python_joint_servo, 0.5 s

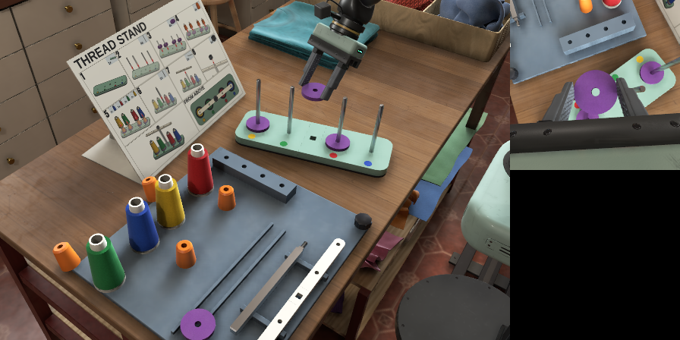R joints -9 16 0 114 44 45 84, 504 188 190, 13 52 -85, 97 -26 -1, 55. Torso joints 480. Base. Camera 98 969 762, 43 -60 -68, -81 -59 1
arm.servo_j([-0.160, 0.283, 0.006, 1.995, 0.769, 0.777, 1.459])
arm.gripper.move(0.055)
torso.move(0.480)
base.move(0.000, 0.000, 0.000)

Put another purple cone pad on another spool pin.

arm.servo_j([-0.133, 0.379, -0.012, 1.856, 0.748, 0.833, 1.456])
arm.gripper.move(0.045)
